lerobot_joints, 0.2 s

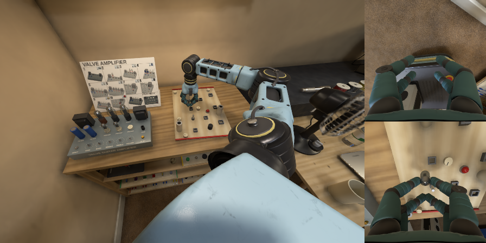R joints 53 81 -56 94 84 -88 146, 438 -475 929, 0 -1 -100, -70 -71 0, 14, tips 19 -15 130, 19 15 131, -19 6 128, -19 -5 128. L joints -1 30 -87 42 -152 13 50, 51 316 418, -10 0 -99, 98 -17 -10, 40, tips 19 28 131, 19 -28 131, -19 -28 131, -19 27 131. Torso joints 703. Base. Head -47 50. Camera 104 -58 1398, 44 -47 -77, -73 -68 0
{"right_j1.pos": 53.4, "right_j2.pos": 81.1, "right_j3.pos": -56.3, "right_j4.pos": 93.6, "right_j5.pos": 84.1, "right_j6.pos": -87.6, "right_j7.pos": 145.7, "right_grip.pos": 13, "right_thumb_x.pos": 19.1, "right_thumb_y.pos": -15.0, "right_thumb_z.pos": 130.4, "right_index_x.pos": 18.6, "right_index_y.pos": 15.4, "right_index_z.pos": 131.2, "right_middle_x.pos": -18.6, "right_middle_y.pos": 5.8, "right_middle_z.pos": 127.7, "right_ring_x.pos": -18.6, "right_ring_y.pos": -4.7, "right_ring_z.pos": 127.6, "left_j1.pos": -0.8, "left_j2.pos": 30.2, "left_j3.pos": -87.3, "left_j4.pos": 41.8, "left_j5.pos": -151.7, "left_j6.pos": 13.4, "left_j7.pos": 50.1, "left_grip.pos": 36, "left_thumb_x.pos": 18.6, "left_thumb_y.pos": 28.0, "left_thumb_z.pos": 131.3, "left_index_x.pos": 18.6, "left_index_y.pos": -28.3, "left_index_z.pos": 131.3, "left_middle_x.pos": -18.6, "left_middle_y.pos": -27.6, "left_middle_z.pos": 131.4, "left_ring_x.pos": -18.6, "left_ring_y.pos": 27.5, "left_ring_z.pos": 131.4, "t1.pos": 702.8, "forward.pos": 0.0, "left.pos": 0.0, "turn_left.pos": 0.0, "pan.pos": -47.1, "tilt.pos": 50.1}

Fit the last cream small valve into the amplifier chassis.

{"right_j1.pos": 55.9, "right_j2.pos": 79.2, "right_j3.pos": -55.1, "right_j4.pos": 104.8, "right_j5.pos": 84.4, "right_j6.pos": -92.7, "right_j7.pos": 141.2, "right_grip.pos": 0, "right_thumb_x.pos": 19.1, "right_thumb_y.pos": 3.6, "right_thumb_z.pos": 122.1, "right_index_x.pos": 18.6, "right_index_y.pos": -13.5, "right_index_z.pos": 115.3, "right_middle_x.pos": -18.6, "right_middle_y.pos": -12.0, "right_middle_z.pos": 117.6, "right_ring_x.pos": -18.6, "right_ring_y.pos": 13.0, "right_ring_z.pos": 117.4, "left_j1.pos": -0.8, "left_j2.pos": 30.2, "left_j3.pos": -87.3, "left_j4.pos": 41.8, "left_j5.pos": -151.7, "left_j6.pos": 13.4, "left_j7.pos": 50.1, "left_grip.pos": 36, "left_thumb_x.pos": 18.6, "left_thumb_y.pos": 28.2, "left_thumb_z.pos": 131.3, "left_index_x.pos": 18.6, "left_index_y.pos": -27.9, "left_index_z.pos": 131.6, "left_middle_x.pos": -18.6, "left_middle_y.pos": -28.1, "left_middle_z.pos": 131.6, "left_ring_x.pos": -18.6, "left_ring_y.pos": 28.0, "left_ring_z.pos": 131.7, "t1.pos": 702.7, "forward.pos": 0.0, "left.pos": 0.0, "turn_left.pos": 0.0, "pan.pos": -47.1, "tilt.pos": 50.1}
